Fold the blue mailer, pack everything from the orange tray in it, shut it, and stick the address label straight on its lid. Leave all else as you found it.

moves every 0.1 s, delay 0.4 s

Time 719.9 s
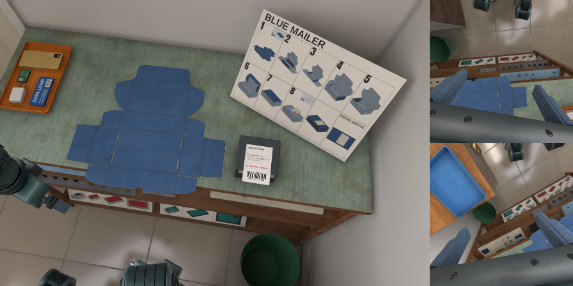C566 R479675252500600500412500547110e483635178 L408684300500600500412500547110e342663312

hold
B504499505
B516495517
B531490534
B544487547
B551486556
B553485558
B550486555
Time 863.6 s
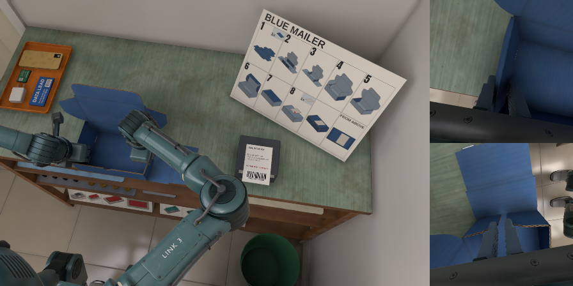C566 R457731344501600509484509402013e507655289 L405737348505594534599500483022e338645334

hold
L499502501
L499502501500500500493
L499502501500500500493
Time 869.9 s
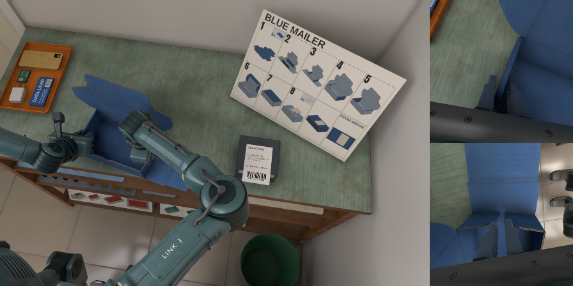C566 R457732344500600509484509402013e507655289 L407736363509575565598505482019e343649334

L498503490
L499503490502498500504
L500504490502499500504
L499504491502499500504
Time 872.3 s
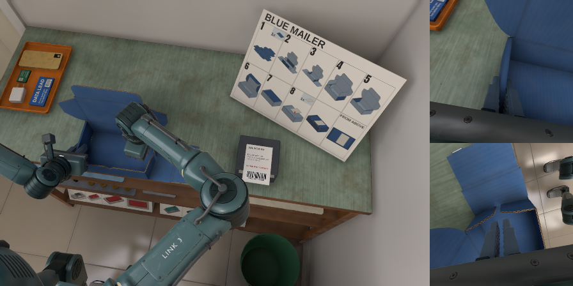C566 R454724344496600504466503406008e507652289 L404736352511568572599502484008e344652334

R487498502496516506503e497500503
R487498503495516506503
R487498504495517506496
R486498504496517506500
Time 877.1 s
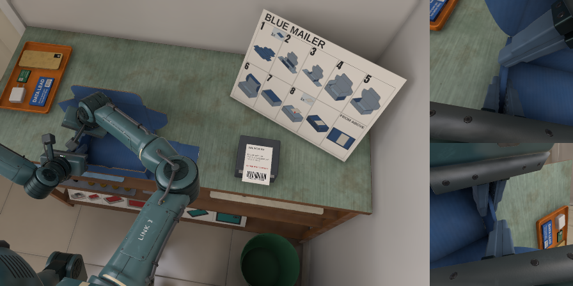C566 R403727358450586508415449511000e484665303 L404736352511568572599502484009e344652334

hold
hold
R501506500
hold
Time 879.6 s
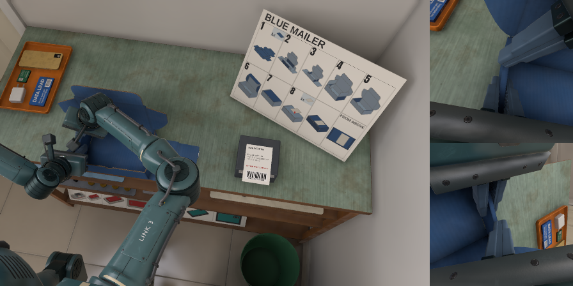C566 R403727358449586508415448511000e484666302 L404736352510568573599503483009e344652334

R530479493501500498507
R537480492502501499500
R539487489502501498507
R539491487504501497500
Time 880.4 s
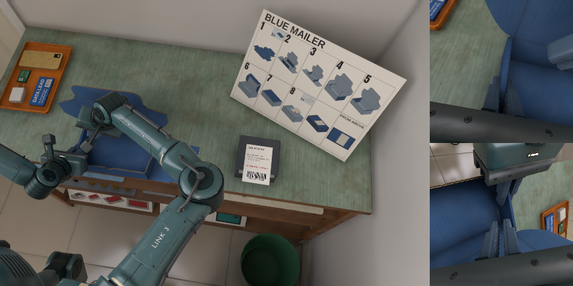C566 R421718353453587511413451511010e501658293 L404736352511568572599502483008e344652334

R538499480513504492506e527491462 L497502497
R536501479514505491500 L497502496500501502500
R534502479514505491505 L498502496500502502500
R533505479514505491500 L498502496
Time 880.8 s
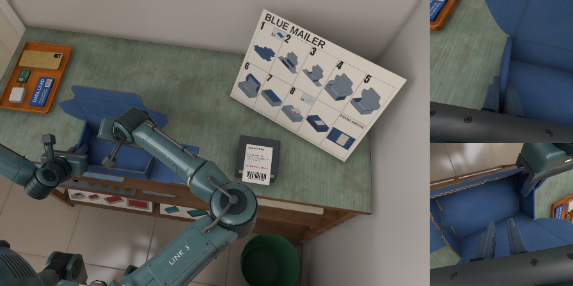C566 R438715346460588526410457509021e515654279 L404736352511568572599502483008e344652334

R532507481514505491504 L498502496500502502500
R530511480514505491500 L498502495
R529514478514505490504 L498502495500502502500
R527516478514505490500 L498502496
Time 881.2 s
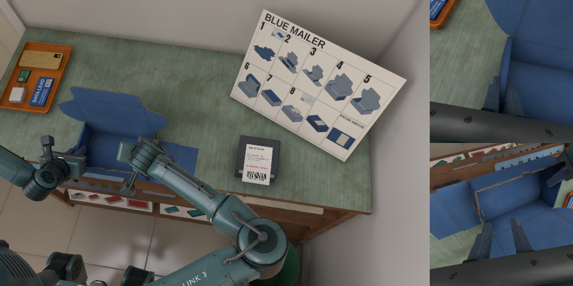C566 R454716336474585547406467507032e525653261 L404736350511568572598502483008e343652334

R525518478514505490504 L498501496500502501500
R524522477514505490500
R524524477514504490503
R523525478514504490500
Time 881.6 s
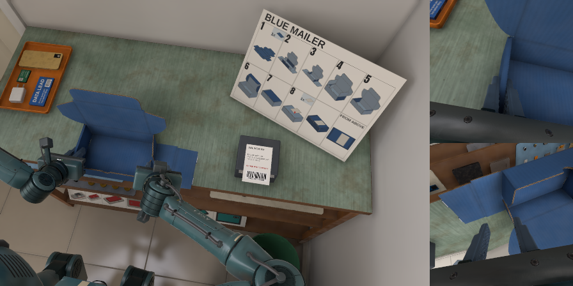C566 R467721327490575565403479509040e529657245 L403736349513568572598502481008e343652334

R522527479515505491500
R519529481515504491500e496520503
R517530486513503492500
R512529502511502495500
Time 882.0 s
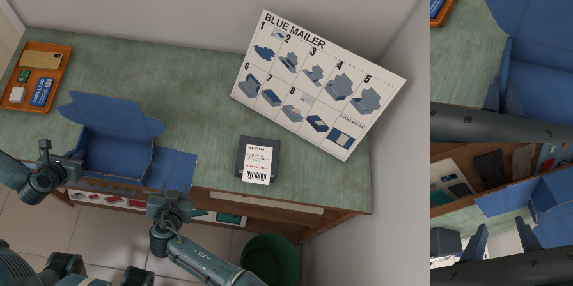C566 R478731317505561579401491513047e529661235 L403736348514568572598502480008e342652334

R506528513507501498506
R502517512504501499500
R501505505
R500501500499500500497
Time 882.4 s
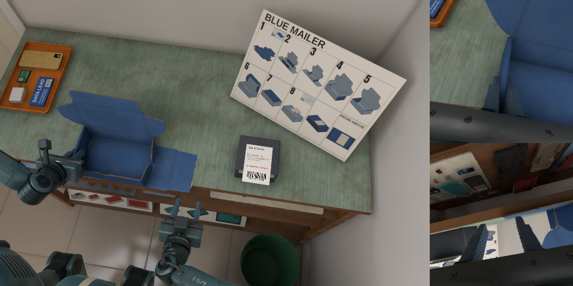C566 R486744310516542589402500517047e526671238 L403736348514568572598502480008e342652334

R500500500
hold
hold
hold
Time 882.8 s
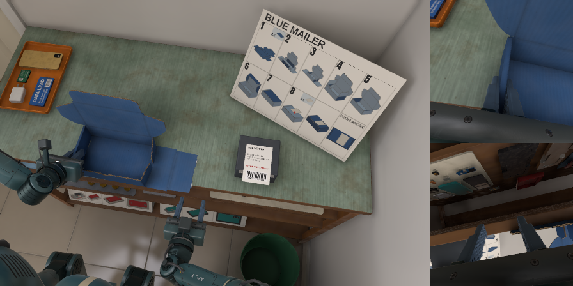C566 R487750314517537591402500518053e525675241 L403736348514568572598502480008e342652334

R502501507
R503501513500499500500
R502500516
R502499514
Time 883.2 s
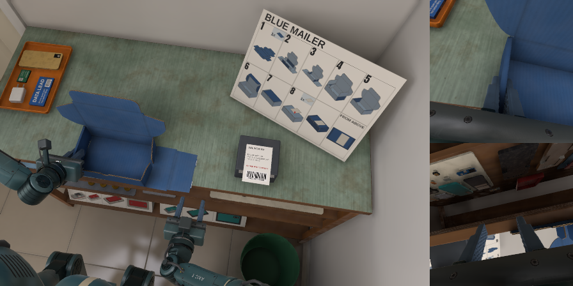C566 R487750314517537591402500518050e525675241 L403736348514568572598502480008e342652334

R501493509e501495505
R499488503
R498485501499500500500
R498486502
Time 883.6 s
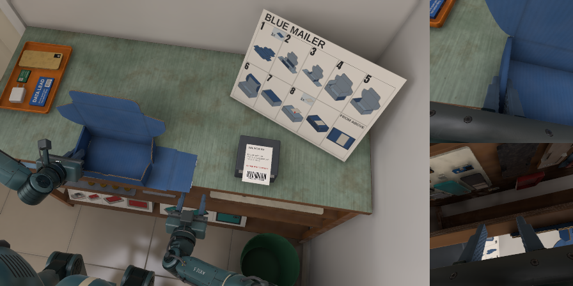C566 R488750320516537591402500517050e524675243 L403736348514568572598502480008e342652334

R497485503498500500500
R496485503498500501500
R495486504498500501500
R495487505497500501500
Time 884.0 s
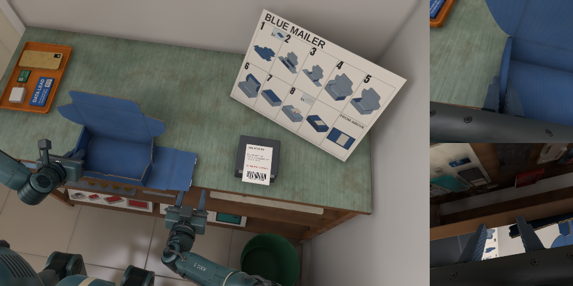C566 R487744321516538591402500517050e526672243 L403736348513568572598502480008e342652334

R494486505496500501500
R493486505496500501500
R492487505496500501500
R492488506496500500500
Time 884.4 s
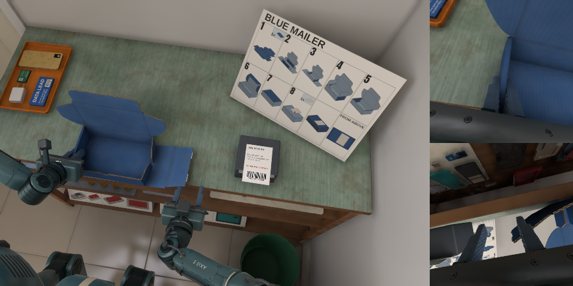C566 R485738322516542589402500517050e527668241 L403736348513568572598502481008e342652334

R491489506495500500500
R491489506495500501500
R491490505495500502500
R490490504494500501500
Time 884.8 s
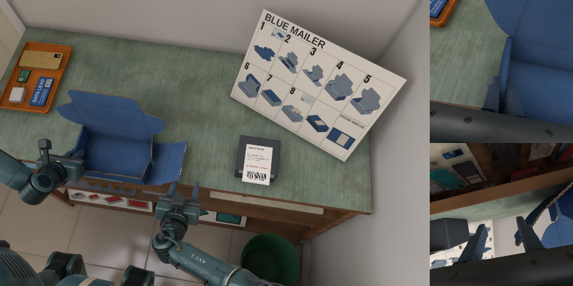C566 R482732324515548586401500517050e527666242 L402736348512568572598502482008e343652334

R489490505494500501500
R489490505493500501500
R489491505493501501500e499495516
R489491506493501502500 Le504496500
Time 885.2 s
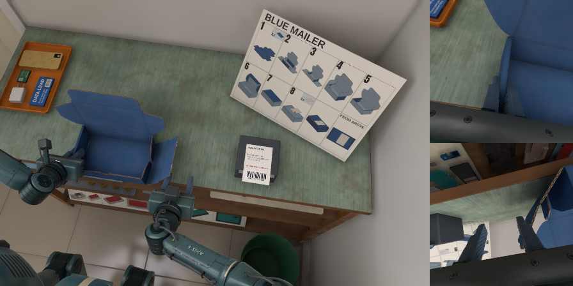C566 R478728325514555582401500517050e527664244 L402736348512568572598502481008e343652334

R490491505493501502500
R490491505493500501500
R488491505492500501500
R488491505492501502500 L501501498500503502500
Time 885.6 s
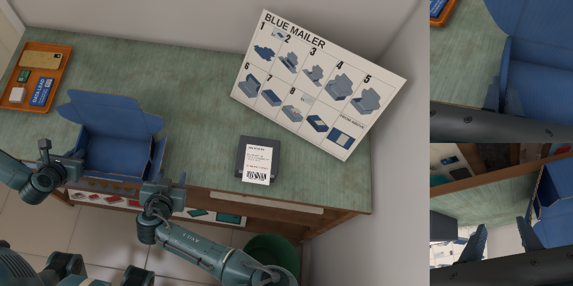C566 R473724327513564576401500517050e527663250 L403736348512568572598502482009e343652334

R488492505492501502500
R488493505492501502505
R487494505491500502500
R487494505491500502500
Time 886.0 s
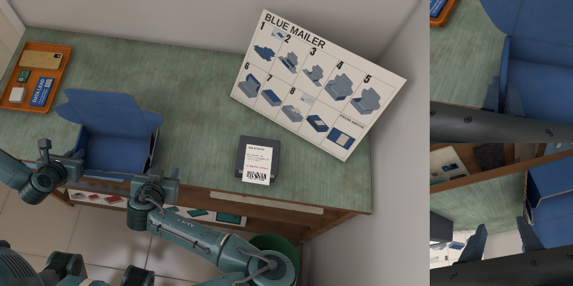C566 R468720328511573568401500516050e526661257 L403736348512568572598502482010e343651334

R487495505490501502500
R485498505489501503503
R482501506489500504500e488494524
R479505505489500504505
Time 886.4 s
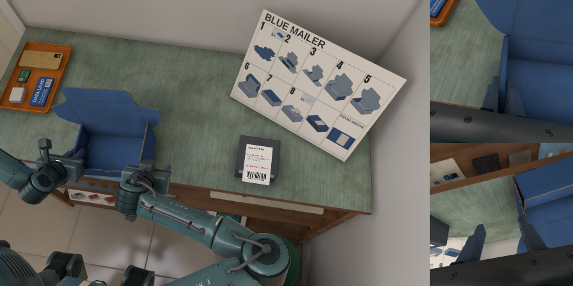C566 R463718330510581558401501516054e523659264 L403736348512569572598502481011e343651334

R479510505489500505500
R480513505491499506500
R482516504493500507500
R494518502495501504500
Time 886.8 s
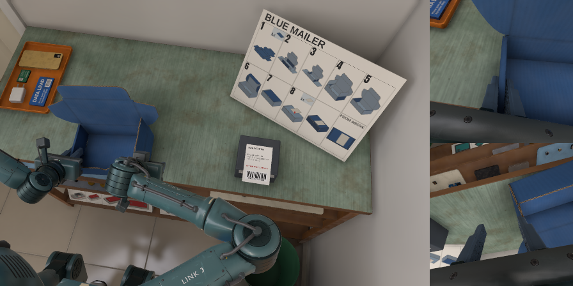C566 R459718331512589544402504518055e519657273 L401736349511568572598503482011e342651334

R498517502497500502500
R502516501
R502511501
R502505500
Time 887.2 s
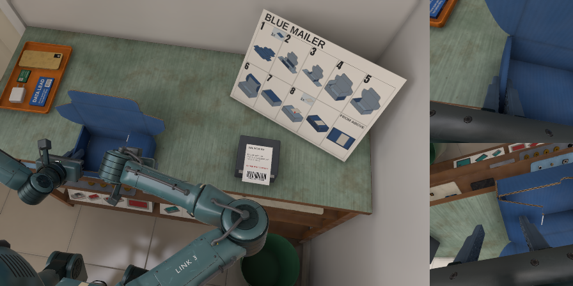C566 R453723333506593536401500517060e515660278 L402736348513568572598503480008e343651334

R501502500500501500500
R501501500
R501501501500500500497
R500502501500500499507
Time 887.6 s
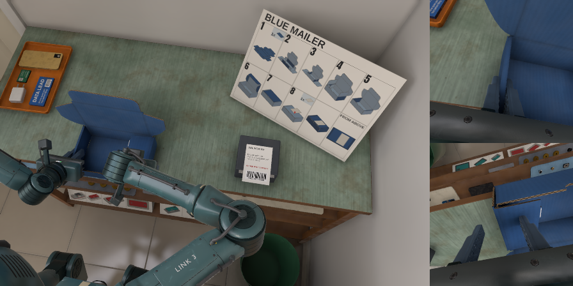C566 R453728333505594534401500516060e515661278 L403736348513568572598503480008e343651334

R499504502500501499505
R498505502
R499505502500500500497
R499505502
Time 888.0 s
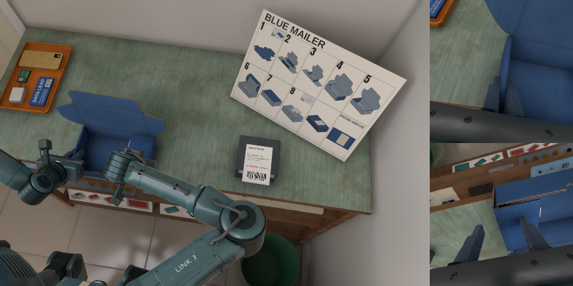C566 R453728333505594534401500517057e515662278 L403736348513568572598503480008e343651334

R498505502500500500495
R498505502
R499506502500500499496
R499506502
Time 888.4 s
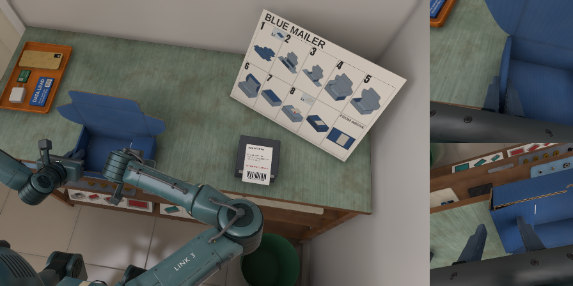C566 R452730333505594534401500517051e514663279 L403736348513568572598503480008e343651334

R499506502500500500496
R499506502
R500505501
R500504501
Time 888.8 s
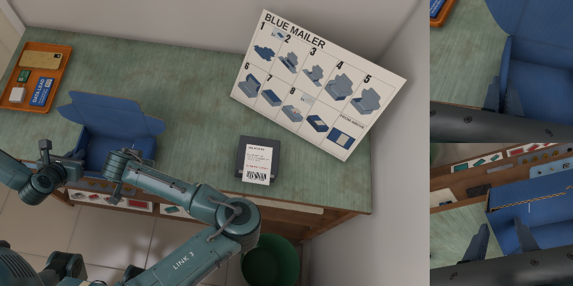C566 R451731334506594534401500517042e513664280 L403736348513568572598503480008e343651334

R501504501500501499495
R501505501
R502506502
R502506501
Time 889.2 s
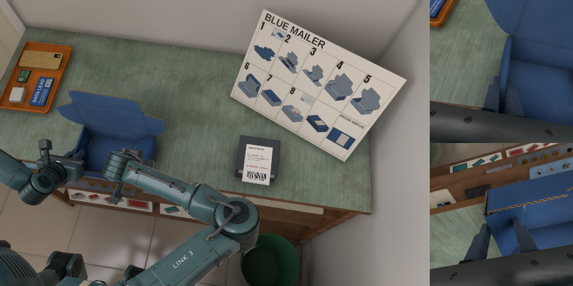C566 R451733335505594534401499517038e512664280 L403736348513568572598503480008e343651334

R502505500500500500493
R503506500
R503507500500499500494
R503508499
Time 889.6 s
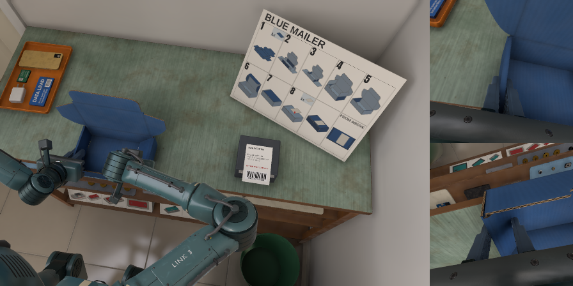C566 R451734335506594534402500517034e512665281 L403736348513568572598502480008e343651334

R503507499
hold
hold
hold
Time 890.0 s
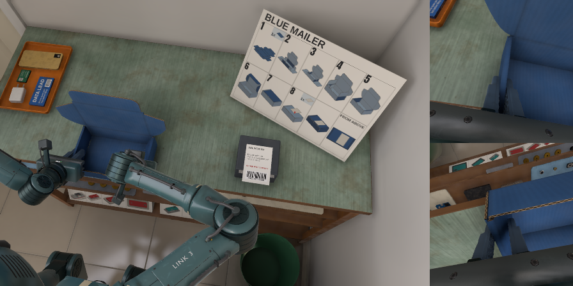C566 R452737335505594535401499517022e512666280 L403736348513568572598503480008e343651334

R503503499499501499495
R504503499499501499491
R506503499
R506503499500500498490
R506503500500500498490e500496501
R506503500499500497491
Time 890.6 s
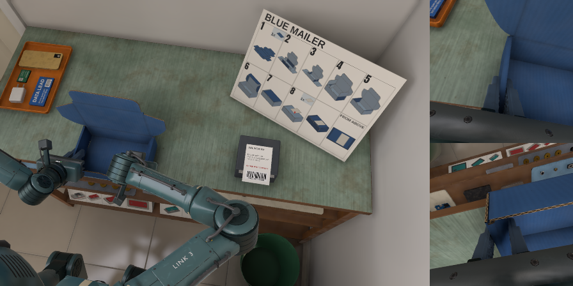C566 R452737335505594534401499517021e512666279 L403736348513568572598502480008e343651334

hold
hold
hold
hold
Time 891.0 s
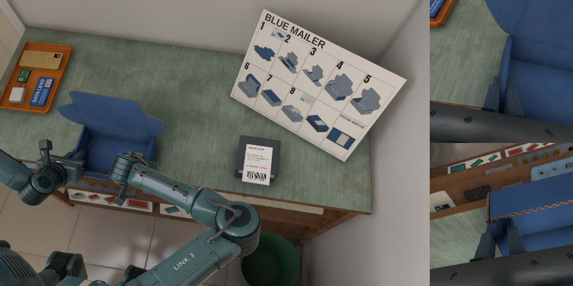C566 R453737335503594535402497517018e513665279 L403736348513568572598502480008e344651334

hold
hold
hold
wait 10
R505503500
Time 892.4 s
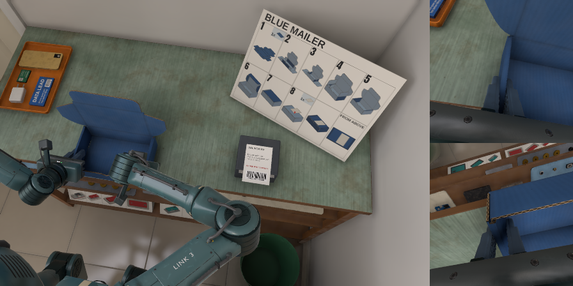C566 R453737335503594534402497517017e513665279 L403736348513568572598502480008e344651334

R505502500
R505501500
R505500500
hold
R504500500500500497492
R504499501500500497492
R503500501500500497493
R502500501500500498494
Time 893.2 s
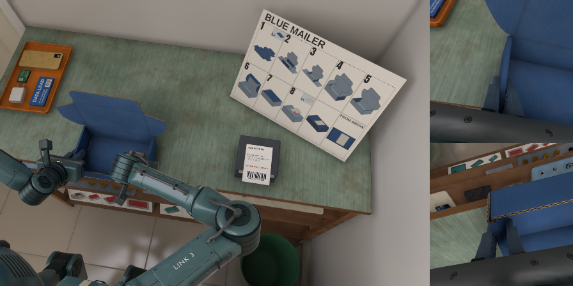C566 R453737335504594534402498517016e513665279 L403736348513568572598502480008e344651334

R502501500500500498495
R502501500500500498495
hold
hold
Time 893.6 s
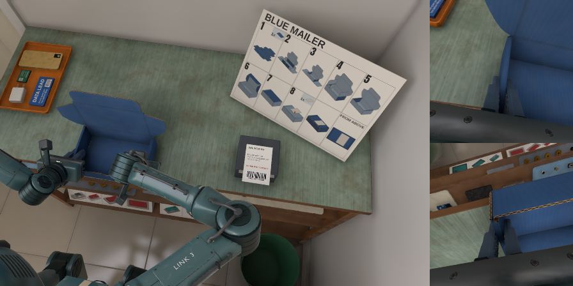C566 R453736335505594534402499517010e513665279 L403736348513568572598502480008e344651334

hold
hold
hold
hold
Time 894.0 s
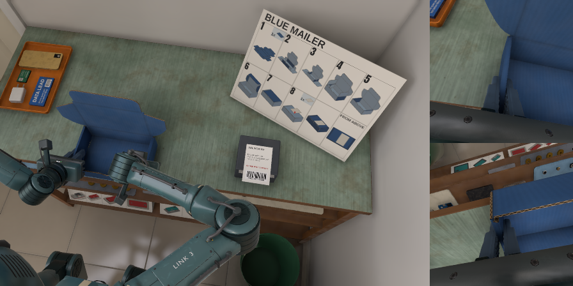C566 R454736335506594534402500517009e513665280 L403736348513568572598502480008e344651334

hold
hold
hold
hold
R501500501500500500509
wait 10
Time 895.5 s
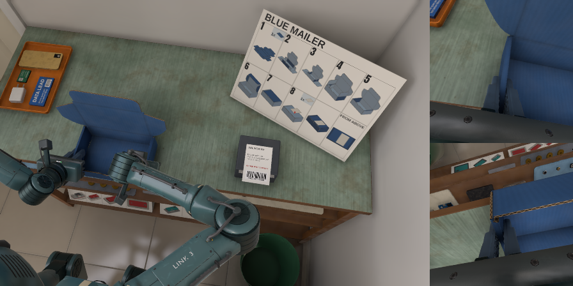C566 R454736335506594534402500517009e513665280 L403736348513568572598502480008e344651334

R501500500501500500514
R501500500501500500507
hold
hold
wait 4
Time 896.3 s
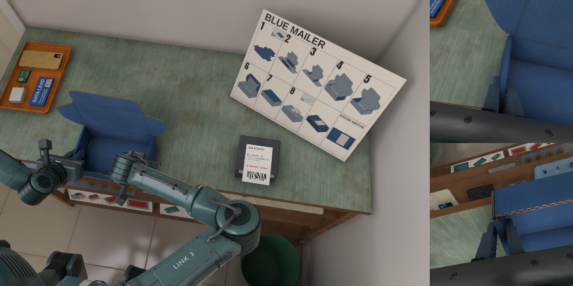C566 R454736335506594534402500517016e513665279 L403736348513568572598502479008e343651334

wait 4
R501500506502500499505 L500500502
R501500511504499499500 L500500504500500501500
R501500513505499499500 L500501505
R502500513506500499500 L500501505
R502500514506500499500 L500500505
R502500514506500499500 L500500505
R501500513506500499500 L500501505
